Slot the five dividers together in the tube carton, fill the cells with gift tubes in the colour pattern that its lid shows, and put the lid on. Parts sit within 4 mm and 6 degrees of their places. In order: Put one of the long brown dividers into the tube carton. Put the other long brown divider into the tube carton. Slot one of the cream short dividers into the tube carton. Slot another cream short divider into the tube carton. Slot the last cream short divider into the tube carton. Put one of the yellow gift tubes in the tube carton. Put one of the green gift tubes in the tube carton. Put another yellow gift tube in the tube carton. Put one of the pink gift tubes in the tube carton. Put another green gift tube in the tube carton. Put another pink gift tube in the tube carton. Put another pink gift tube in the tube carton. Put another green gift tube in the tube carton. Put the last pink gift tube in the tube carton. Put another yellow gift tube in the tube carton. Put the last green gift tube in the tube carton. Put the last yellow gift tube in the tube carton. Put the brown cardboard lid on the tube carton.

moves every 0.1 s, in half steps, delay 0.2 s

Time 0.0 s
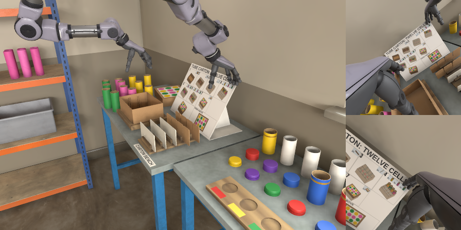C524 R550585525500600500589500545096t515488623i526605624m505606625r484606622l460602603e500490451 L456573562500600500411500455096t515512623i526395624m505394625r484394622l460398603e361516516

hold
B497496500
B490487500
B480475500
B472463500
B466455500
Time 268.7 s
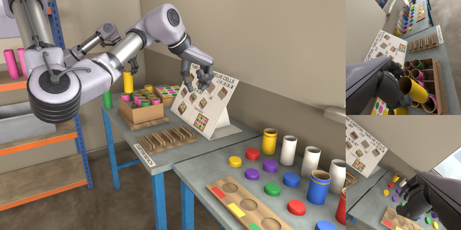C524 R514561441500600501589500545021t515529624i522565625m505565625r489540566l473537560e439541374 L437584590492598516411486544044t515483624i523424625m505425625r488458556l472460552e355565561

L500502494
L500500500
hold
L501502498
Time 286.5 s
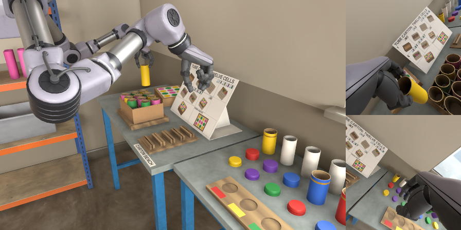C524 R514561441500600501589500545021t515529624i522565625m505565625r489540566l473537560e439541374 L455584622500600501400500499044t514483624i523424625m505425625r488457555l472461551e368556577

L483502382498526501500
L484502383498528499500
L484502383498530499500
L485504381498532501500
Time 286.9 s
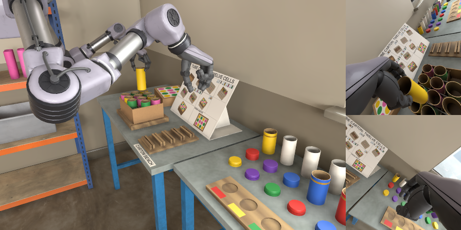C524 R514561441500600501589500545021t515529624i522565625m505565625r489540566l473537560e439541374 L452583598500600501402500519044t514483624i523424625m505425625r488457555l472461551e364563565

L485506387498530501500
L487508396498526501500
L489510417498518501500
L494512444
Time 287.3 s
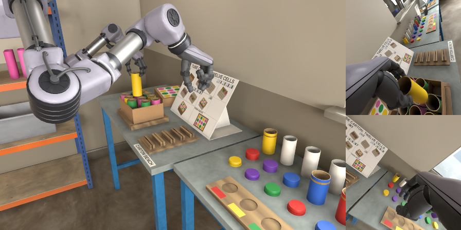C524 R514561441500600501589500545021t515529624i522565625m505565625r489540566l473537560e439541374 L449584574500600500408500538044t514483624i523424625m505425625r488457555l472461551e367568546

L497508474500502500500t502488498l500499500
hold
hold
hold
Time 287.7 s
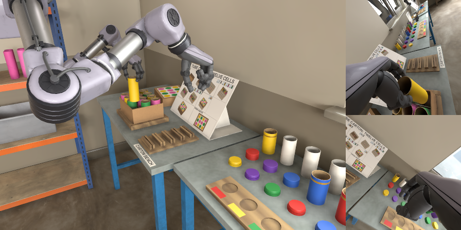C524 R514561441500600501589500545021t515529624i522565625m505565625r489540566l473537560e439541374 L447586562500600500411500546044t514483624i523424625m505425625r488457555l472460551e369570531

L501512498
L500522500501500496500
L501536504
L502542509
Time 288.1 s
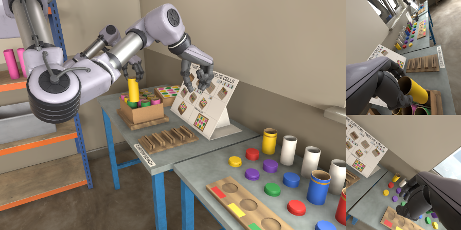C524 R514561441500600501589499545021t515529624i522565625m505565625r489540566l473537560e439541374 L447586562500600500411500546044t515483624i523424625m505425625r488457555l472460551e369570531

L501544504
L497538495
L497532491
L498524491
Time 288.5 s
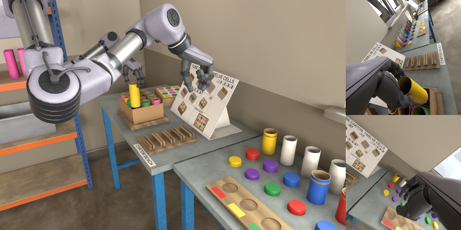C524 R514561441500600501589499545021t515529624i522565625m505565625r489540566l473537560e439541374 L448594563502600500411501546044t515483624i523424625m505425625r488457555l472460551e365570531

L499522496
L498522499
L499532502
L501542504
